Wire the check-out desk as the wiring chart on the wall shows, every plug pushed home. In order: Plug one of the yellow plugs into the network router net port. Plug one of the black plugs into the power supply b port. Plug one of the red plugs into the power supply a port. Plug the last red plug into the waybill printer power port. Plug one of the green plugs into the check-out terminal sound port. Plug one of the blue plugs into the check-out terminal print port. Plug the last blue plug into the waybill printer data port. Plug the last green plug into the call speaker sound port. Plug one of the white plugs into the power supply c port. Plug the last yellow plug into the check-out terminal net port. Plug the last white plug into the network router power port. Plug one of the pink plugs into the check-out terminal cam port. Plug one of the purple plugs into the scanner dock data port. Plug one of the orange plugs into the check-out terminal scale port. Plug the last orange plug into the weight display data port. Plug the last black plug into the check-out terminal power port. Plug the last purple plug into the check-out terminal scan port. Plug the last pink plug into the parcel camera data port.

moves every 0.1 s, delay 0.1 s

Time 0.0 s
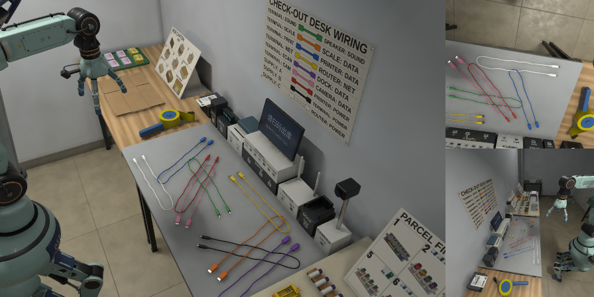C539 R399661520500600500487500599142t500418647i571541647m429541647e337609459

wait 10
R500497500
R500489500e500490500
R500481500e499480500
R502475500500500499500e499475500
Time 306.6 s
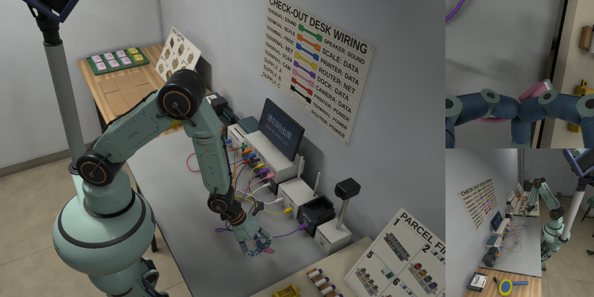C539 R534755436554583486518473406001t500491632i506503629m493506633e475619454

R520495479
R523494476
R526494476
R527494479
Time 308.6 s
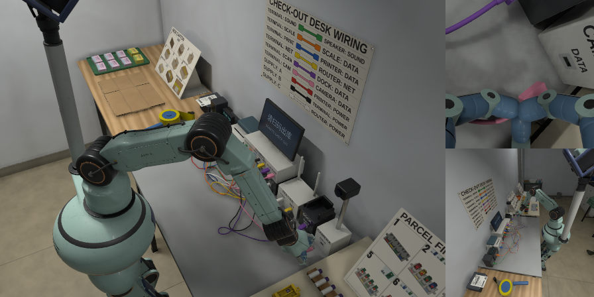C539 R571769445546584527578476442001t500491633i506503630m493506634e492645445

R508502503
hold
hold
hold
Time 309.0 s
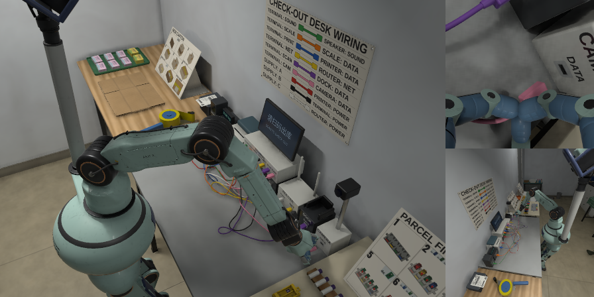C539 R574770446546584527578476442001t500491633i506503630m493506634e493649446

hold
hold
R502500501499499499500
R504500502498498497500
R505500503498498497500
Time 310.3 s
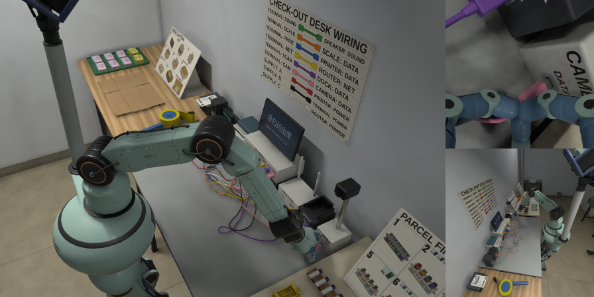C539 R579770448551582525578469445001t500491633i506503630m493505634e494650448

R505499503
R506500503i495498497m509494493
R507500503t500508495i495497496m510493492
R507500503i494497496
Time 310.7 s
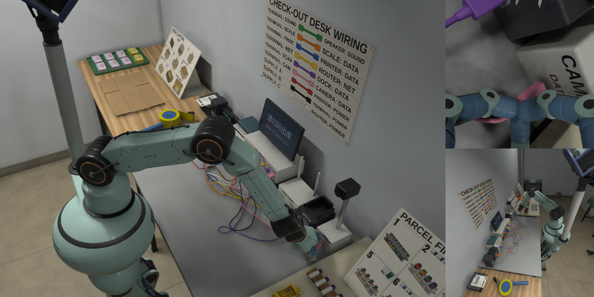C539 R580770449551582525578469445001t500491633i506503630m492505634e495651448

R508500504m511493491
R508501504500499500500
R507500504
R507500504
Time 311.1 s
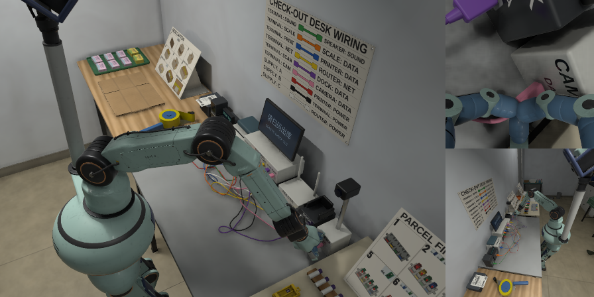C539 R581770449550583525578469446001t500490634i505502630m491504634e495651449

R506501504
R501501501500500500500
hold
hold
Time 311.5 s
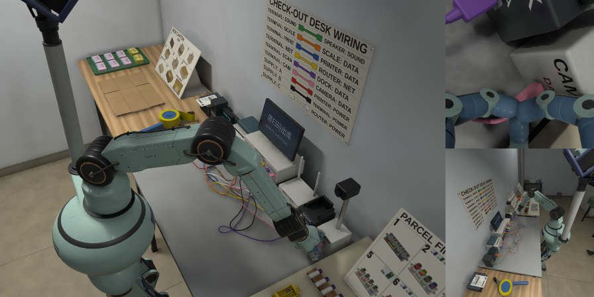C539 R581770449550583525578469446001t500490634i505503630m491504634e495651448

hold
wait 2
R500501501t500509494
R498501501t500506495i497499497m509495493
R497500500t500501497i502501500m503499496
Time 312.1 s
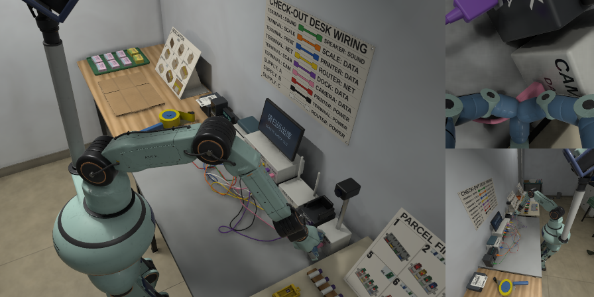C539 R581770449550583525578469446000t500491634i505503630m492505634e495651448

R496499499t500496499i507504502m497502498
R496497498t500494500m495502499
R495493497
R493486497499500499500
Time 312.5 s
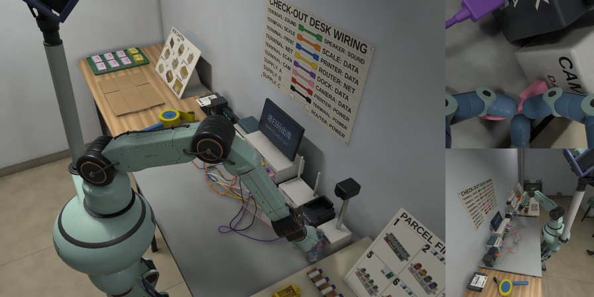C539 R579769449550583525578469446010t500487633i511506632m489507632e495650448

R490479497498500499500m499500500
R488470499496498498500
R487462503493497496500t500495500i506503500m495503500
R487455506489496495500t500491500i509505500m492505500
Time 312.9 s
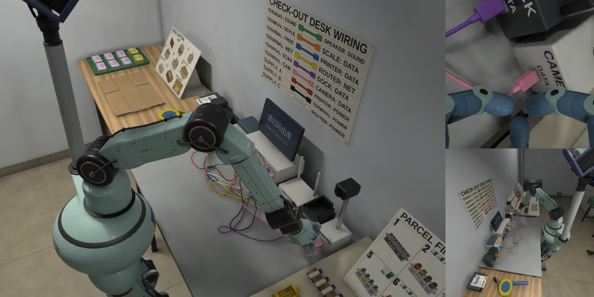C539 R575758448553582522578464449013t500485633i512507632m487507632e490641449

R487453508487495495500
R487451510485494494500
R487453510484493494500
R488456509484493495500
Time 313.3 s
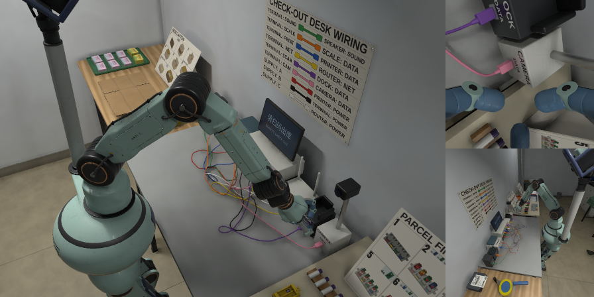C539 R570736451559580510577447464031t500476633i520512632m480512633e478622456

R489459508484494496500
R491465508486495496500
R493471507488495497500
R493473506489495498500
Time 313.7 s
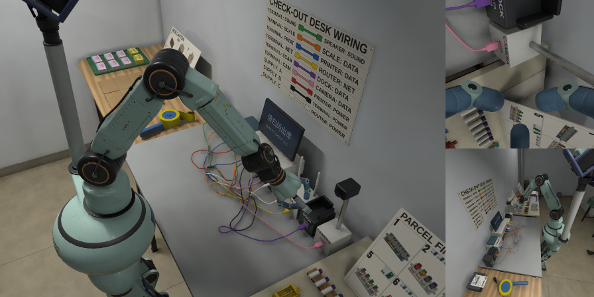C539 R565719454564577498576437484032t500476633i521512632m479512633e466610463

R494480505492497499500
R496486504494498499500
R497488502495498499500
R497488502495498499500
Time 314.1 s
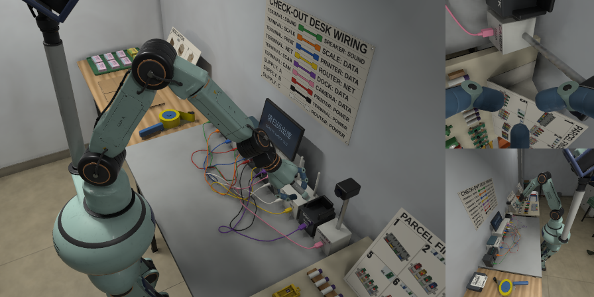C539 R563710456565575492575434496032t500476633i521512632m479512633e458605466

R497488503495498499500
R496488503495498499500
R495483504493497500500
R491470508489495500500
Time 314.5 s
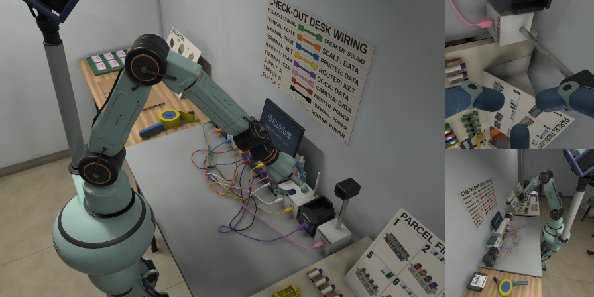C539 R562705457567574488574433504032t500476633i521512632m479512633e454602468

R486460512485494501500
R483457514484493502500
R481458516485491504500
R479458518486490506500
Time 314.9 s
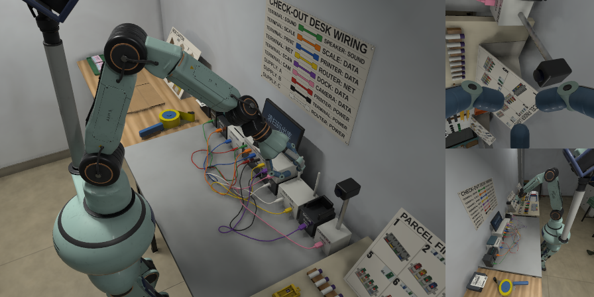C539 R555687462567571479574438526032t500476633i521512632m479512633e442597471

R476460520487490507500
R473465522489489508500
R471470523491487509500
R471478524493487510500
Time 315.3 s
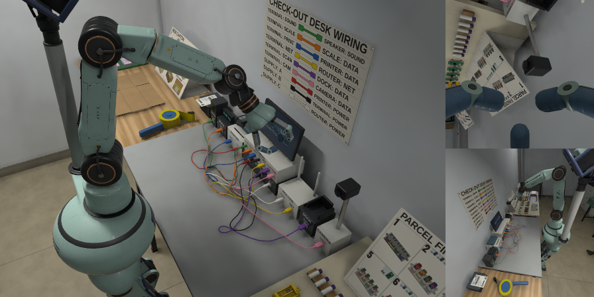C539 R544670471563574477573453549032t500476633i521512632m479512633e426592471

R471485524495487511500
R472490524495486512500
R473495523496486512500
R474499522497486511500
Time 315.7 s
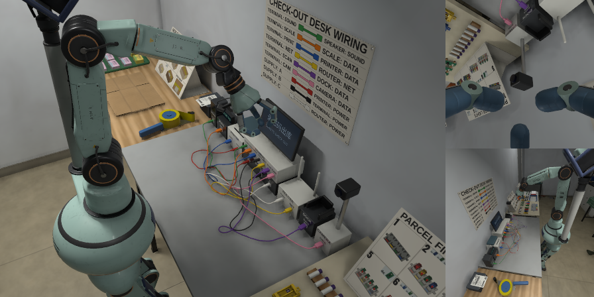C539 R531664482555582482567469567032t500476633i521512632m479512633e416591469

R474499521498486511500
R474500522498485512500
R474500522498485511500
R474500522499485511500
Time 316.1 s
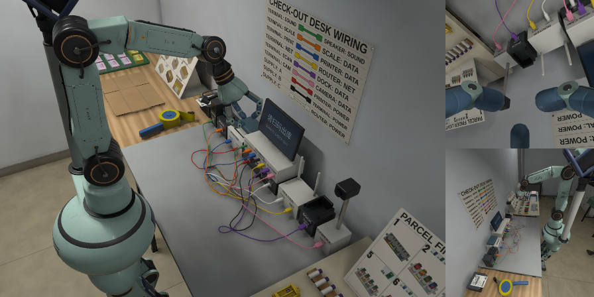C539 R519664492544589490555482582032t500476633i521512632m479512633e412591468

R474500521500485511500
R475500521500485510500
R474500521500484509500
R474500522501484509500
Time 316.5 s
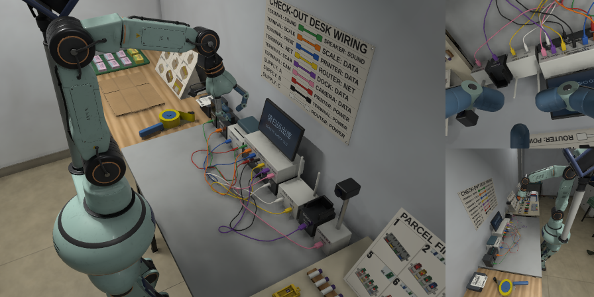C539 R507664502532595498536490593032t500476633i521512632m479512633e409591466

R473500522501484509500
R475501521501485508500
R477501520501486507500
R478500518501488506500
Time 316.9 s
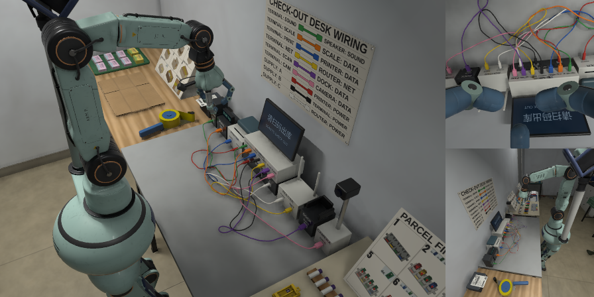C539 R495664512521598505514492599032t500476633i521512632m479512633e407591465

R480500516501491504500
R484500514501495502500
R487500510
R493500505
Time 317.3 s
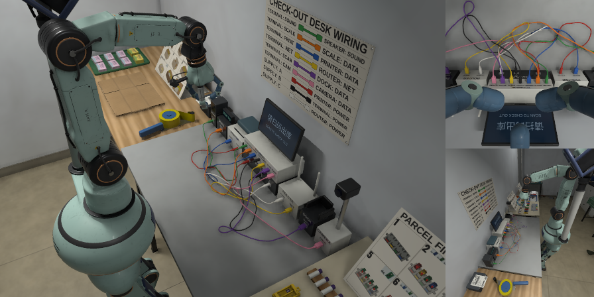C539 R486664519515598508503492600032t500476633i521512632m479512633e407591463

hold
hold
hold
hold
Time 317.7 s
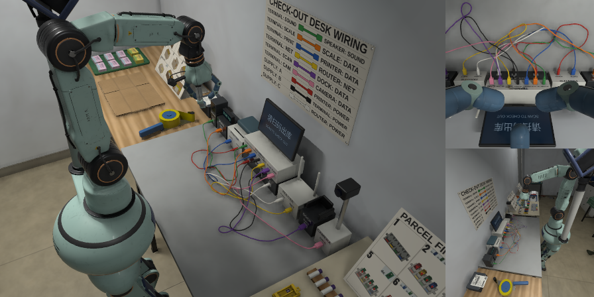C539 R485664519515599508503491600032t500476633i521512632m479512633e406591463

hold
hold
hold
hold
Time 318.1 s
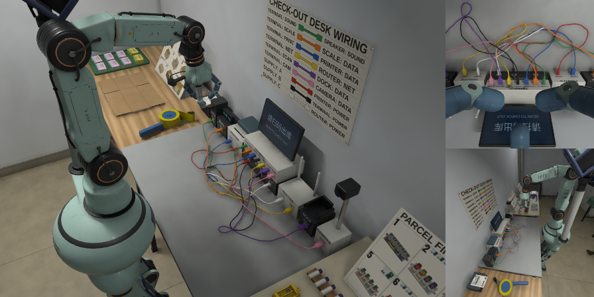C539 R485664519515599508503491600032t500476633i521512632m479512633e406591463

hold
hold
hold
hold
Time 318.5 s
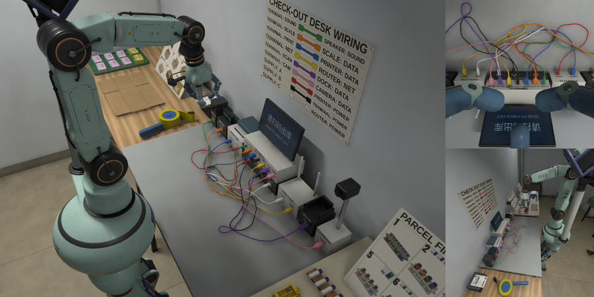C539 R485664519515599508503491600032t500476633i521512632m479512633e406591463

done
